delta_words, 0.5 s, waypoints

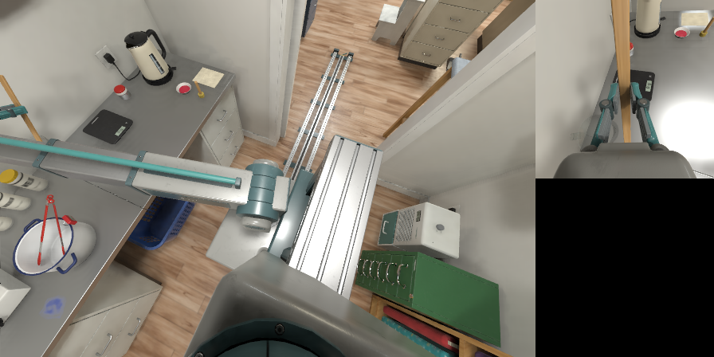R -897 504 460, 5 56 83, 98 12 -13, 17. Base. Camera 825, 0 93 36, 100 0 0

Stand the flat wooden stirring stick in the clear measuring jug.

R left 127 up 13 near 2 tipaway 13 ccw 12 tipright 7 close 17 B500499500
